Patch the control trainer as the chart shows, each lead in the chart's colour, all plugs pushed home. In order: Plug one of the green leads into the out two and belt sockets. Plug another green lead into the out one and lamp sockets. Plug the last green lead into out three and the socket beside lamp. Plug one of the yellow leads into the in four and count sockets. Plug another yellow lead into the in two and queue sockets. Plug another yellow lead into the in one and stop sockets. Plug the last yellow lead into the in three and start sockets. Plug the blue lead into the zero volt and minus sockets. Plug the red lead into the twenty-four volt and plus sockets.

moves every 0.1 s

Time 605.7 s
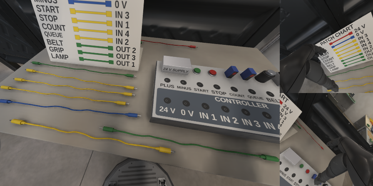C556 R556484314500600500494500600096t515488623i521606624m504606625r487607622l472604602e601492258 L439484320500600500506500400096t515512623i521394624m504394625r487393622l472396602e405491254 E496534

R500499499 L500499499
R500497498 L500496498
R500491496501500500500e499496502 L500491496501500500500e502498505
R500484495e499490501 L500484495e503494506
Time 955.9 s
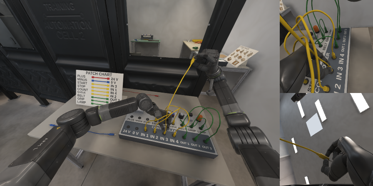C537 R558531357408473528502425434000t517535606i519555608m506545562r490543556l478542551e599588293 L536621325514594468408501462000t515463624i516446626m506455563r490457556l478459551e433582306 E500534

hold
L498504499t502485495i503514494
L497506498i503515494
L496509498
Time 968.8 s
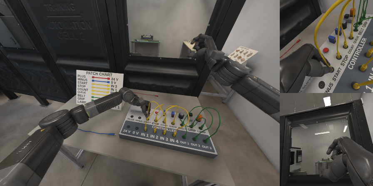C537 R561525378444522580538421548013t517527607i517566608m506544574r490540566l479540559e625564274 L512624353522594473427497432000t515463626i516447626m507455563r490457556l478458551e420581304 E500534

R501497471490498491500 L499500499499504502500t501491497i501504498m500501505r500502504l501501503
R503495456485497487500 L500499499500505501500t500504498i499492499m500502508r500502507l501502507
R503495448482497485500 L500497499501504500500t500509498i497485500m500500506r500502508l501502504
R502494443481496483500 L495485504501499500500t500510498i498486499m500500506
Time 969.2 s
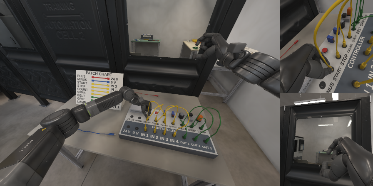C537 R562524366446539575527424559013t517527607i517566608m506544574r490540566l479540559e632552261 L512624352519594471424495435000t515465625i517444625m507457569r490459561l479460555e422581304 E500534

R501497443480496483500 L491469508500495500500i499492500m500500502r500501503l500500502e494482504
R500503447479495482500 L489453511500495500500t500503500m499500502r500500502e495474506
R499511453478494481500 L490445510i500501500m499500502e497470506
R500522464478494481500 L488441508500499499500t500499500r500500501l500500502
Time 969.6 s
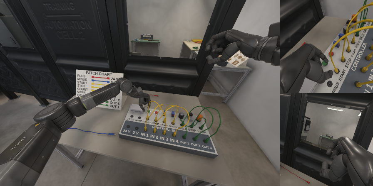C537 R563526343457571556505441580013t517527607i517566608m506544574r490540566l479540559e634547252 L509608356520594472427495432014t515473624i515433625m506456573r490459566l478460558e420572306 E500534

R500533475479495481500 L482444504500498500500t500499500
R500543489480495482500e497494507 L469452497500497500500
R499550499481496483500 L457460491501496500500l501500501
R499553506482497484500 L448471485501495499500
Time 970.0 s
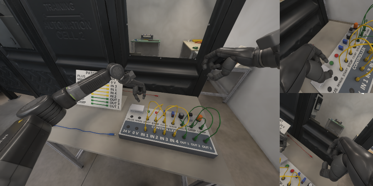C537 R565543336473591532489464593013t517527607i517566608m506544574r490540566l479540559e633545254 L499590356521594473429496429013t515473624i515433625m506456574r490460566l478461559e412564304 E500534

R499555508482497484500 L444478483500494499500
R500553508483497485500 L443482482500494499500e453494472
R501551508484497486500 L443484481500494500500e456494470
R501543506487497488500 L443483481500494500500e458494467
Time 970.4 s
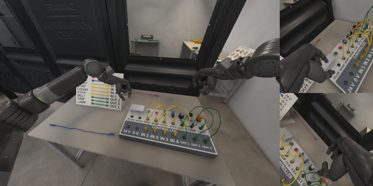C537 R566564339492599509480490597013t517527607i517566608m506544574r490540566l479540559e631545262 L478583349524594476435497424013t515472624i515433625m506456574r490460566l479461560e394561294 E500534

R500533504490498491500 L443483480500494500500e461496465
R500518502495499495500 L443483481500494500500e464494464
L444484481500494500500e468494464
R500500499500500499500 L444484482500494500500e470494461
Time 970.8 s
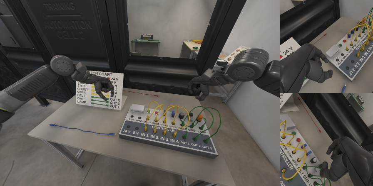C537 R567573340500600500477500597013t517527607i517566608m506544574r490540566l479540559e629546266 L456576342526594479442498418013t515472624i515433625m506456574r490460566l479461560e380559279 E500534

L446484482500495500500
L454486485500496500500
L465491488500497500500
L481494493500498500500
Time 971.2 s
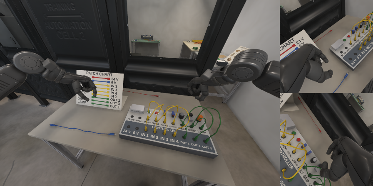C537 R567574340501600500477501597013t517527607i517566608m506544574r490540566l479540559e629546266 L440572337528594481447499415013t515472624i515433625m506456574r490460566l479461560e372558267 E500534

L492497497
hold
hold
R500499499
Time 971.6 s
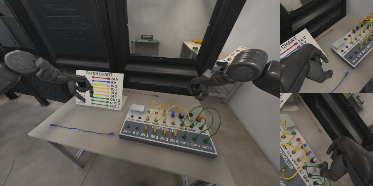C537 R566574340501600500477501597013t517527607i517566608m506544574r490540566l479540559e629546266 L436571336528594481448499415013t515472624i515433625m506456574r490460566l479461560e371558265 E500534

hold
hold
L502500499
hold
hold
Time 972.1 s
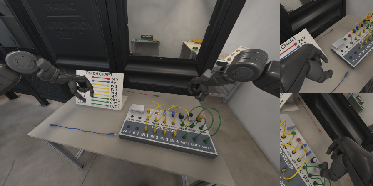C537 R566574340501600500477500597013t517527607i517566608m506544574r490540566l479540559e629546266 L437571336528594481448498415013t515472624i515433625m506456574r490460566l479461560e371558266 E500534

hold
B500501500
B500508500
B500521501
B499536501
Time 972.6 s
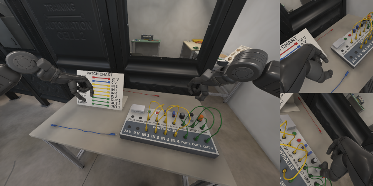C537 R566574340500600500477500597013t517527607i517566608m506544574r490540566l479540559e626546266 L436571336527594481448498415013t515472624i515433625m506456574r490460566l479461560e368558265 E500534

B499547501
L493500499 B499553501
B499554502
B499548502
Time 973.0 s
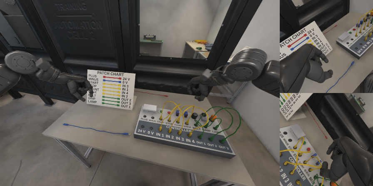C537 R566573340501600500477501597013t517527607i517566608m506544574r490540566l479540559e630546266 L436571336528594481448499414013t515472624i515433625m506456574r490460566l479461560e372558265 E500534

B499540501
B499526500
hold
hold
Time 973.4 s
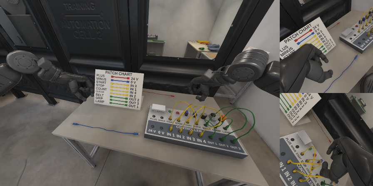C537 R568573340501600500477501597013t517527607i517566608m506544574r490540566l479540559e632546266 L438571336528594481448499415013t515472624i515433625m506456574r490460566l479461560e374558266 E500534

hold
hold
hold
hold
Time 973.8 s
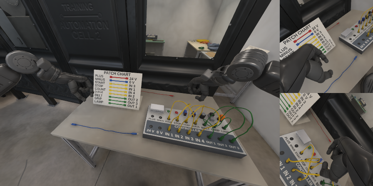C537 R566574340500600500477501597013t517527607i517566608m506544574r490540566l479540559e629546266 L436571336528594481448498415013t515472624i515433625m506456574r490460566l479461560e370558265 E500534

hold
hold
hold
R485499497500502499500
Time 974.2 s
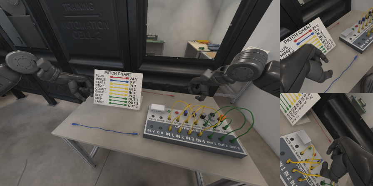C537 R566574340501600500477501597013t517527607i517566608m506544574r490540566l479540559e629546266 L437571336528594481448498415013t515472624i515433625m506456574r490460566l479461560e371558266 E500534

R466499495500504497500
R448499494501505495500
R441500493501506494500
R439503492501506493500e458478547
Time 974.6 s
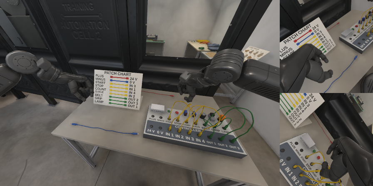C537 R553574338505600500482501598013t517527607i517566608m506544574r490540566l479540559e621541279 L437571336528594481448498415013t515472624i515433625m506456574r490460566l479461560e371558266 E500534

R439509492501506493500e451479547
R444518493501506494500e449485543
R448527493500506495500
R453536493500505496500
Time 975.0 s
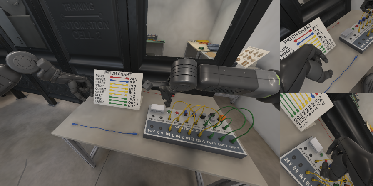C537 R528580335514599500492501600013t517527607i517566608m506544574r490540566l479540559e602536296 L437571336528594481448498415013t515472624i515433625m506456574r490460566l479461560e371558266 E500534

R459543494501504496500
R463548494501504497500
R465549494501504497500e454519523
R465549495501504497500
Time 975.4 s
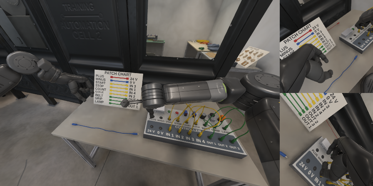C537 R514596334519598500497501600013t517527607i517566608m506544574r490540566l479540559e584542307 L437572336528594481448498415013t515472624i515433625m506456574r490460566l479461560e371558265 E500534

R465549495501503496500
R466550495500503497500
R468551495500503497500e455530510
R474552496501503498500e458531505
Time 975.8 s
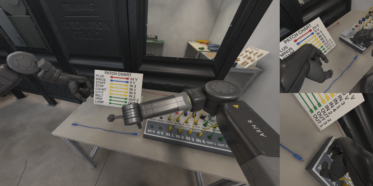C537 R500618332524597499502501600013t517527607i517566608m506544574r490540566l479540559e565553312 L437571336528594481448498415013t515472624i515433625m506456574r490460566l479461560e372558265 E500534

R479553496501502498500e465532502
R488545497e477529499
R495537498e487523499
R500520499
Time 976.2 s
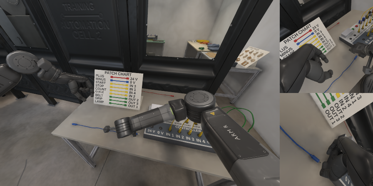C537 R494636331526596499504500600013t517527607i517566608m506544574r490540566l479540559e555563312 L437571336528594481448498415013t515472624i515433625m506456574r490460566l479461560e372558266 E500534

hold
R501500499
R501499499500501500500
hold
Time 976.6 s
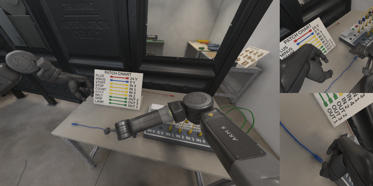C537 R494638331526597499504500600013t517527607i517566608m506544574r490540566l479540559e555564312 L437571336528594481448498415013t515472624i515433625m506456574r490460566l479461560e372558265 E500534

hold
R503507499
R505516499
R506520499500501500500
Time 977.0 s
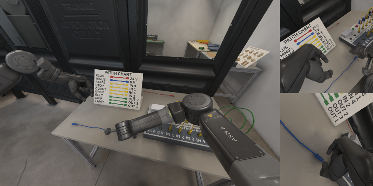C537 R494641331526597498505500600013t517527607i517566608m506544574r490540566l479540559e555566312 L437571336528594481448498415013t515472624i515433625m506456574r490460566l479461560e372558266 E500534

R505517500
R504510499
hold
hold
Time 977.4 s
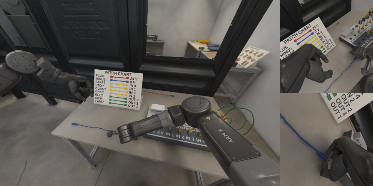C537 R496646331526596498506500600013t517527607i517566608m506544574r490540566l479540559e555569311 L437571336528594481448498415013t515472624i515433625m506456574r490460566l479461560e372558265 E500534

hold
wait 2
R502499500
hold
hold
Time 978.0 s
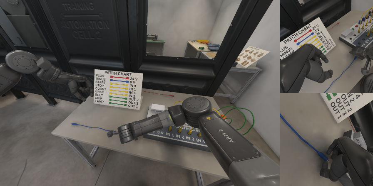C537 R496646331526597498506500600013t517527607i517566608m506544574r490540566l479540559e556569311 L437571336528594481448498415013t515472624i515433625m506456574r490460566l479461560e372558266 E500534

hold
hold
R501500499
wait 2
R501500499
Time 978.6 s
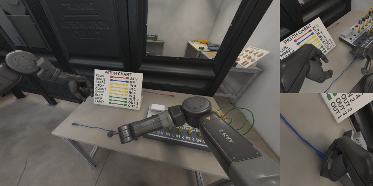C537 R496646331526597498505500600013t517527607i517566608m506544574r490540566l479540559e556570311 L437571336528594481448498415013t515472624i515433625m506456574r490460566l479461560e372558266 E500534

hold
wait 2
Rt501503500i501497500
Rt501505500i501494500
hold
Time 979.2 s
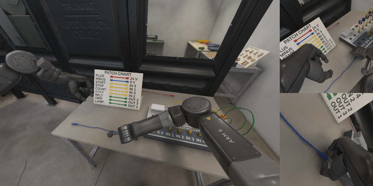C537 R496646331526597498506500600008t518530607i518562608m506544574r490540566l479540559e556570311 L437571336528594481448498415013t515472624i515433625m506456574r490460566l479461560e372558266 E500534

Ri500494500
Rt500502500i501494500
Ri501494500
Rt500502500i501494500
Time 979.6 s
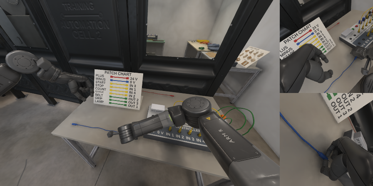C537 R496646331526597498506500600002t518533607i519556609m506544574r490540566l479540559e556570311 L437571336528594481448498415013t515472624i515433625m506456574r490460566l479461560e372558266 E500534

Rt500500499i500499499
R501500499t500502498i500498497m500500499r500500499
Rt500503498i500497497m500500497r500500497l500500497
hold
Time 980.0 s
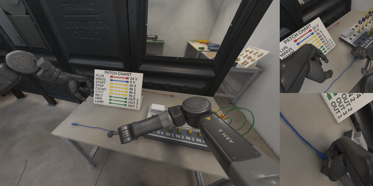C537 R496647331526597498505500600002t518533606i519556608m506544573r490540565l479540559e556570311 L437571336528594481448498415013t515472624i515433625m506456574r490460566l479461560e372558266 E500534

Rt500503498i501495498m500500497r500500497l501500497
R501500499m500500497r500500497l501501498
Rt500503498m500500497l501501498
Rm500500497r500500497l500500498
Rm500500497l500500498
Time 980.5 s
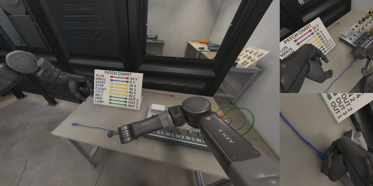C537 R496647331526597498506500600001t518534606i519557608m506544568r491540560l479540554e556570311 L437571336528594481448498415013t515472624i515433625m506456574r490460566l479461560e372558266 E500534

hold
Rm500500497r499501498l500501498
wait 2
R501497499t500506497i501491496m500501500r500502500 L501499499501502500500t500503500i500497500
R501494499t501512494i502486492l500500501 L501499499501503500500
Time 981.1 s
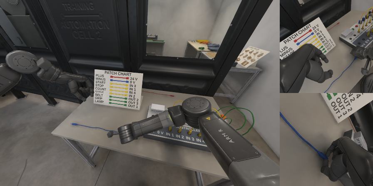C537 R496646331526597498506500600002t518534606i518557608m506544565r490541558l478541552e556570311 L437571336528594481447499415013t515473624i515433625m506456574r490460566l479461560e372558266 E500534

R501490500t501515492i503484490m500501500r500502499l500501500 L501499499500501500500
R500488500t502516491i504483489m500500499l500500499 L501498499499498500500
R500484499m500500498r500501498
R501481499l500500499
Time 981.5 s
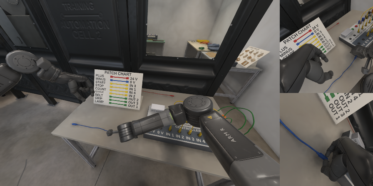C537 R496642331526597498505500600002t518533607i518556609m506545564r490543557l478541551e556568311 L437571336528594481448498415017t515475624i516431625m506456574r490460566l479461560e372558266 E500534

R502481500t502517490
R503483502500498501500
R504481506501491502500e513483501
R505478509503481503500
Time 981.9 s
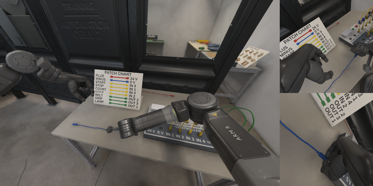C537 R496636332525597500501500600002t518533607i518556609m506545563r490543556l478542551e560563312 L437571336528594481448498415017t515475624i516431625m506456574r490460566l479461560e372558266 E500534

R505475511504474503500
R504473512505471503500
R503471513506470503500e536476494
R503471513506470504500e537477491
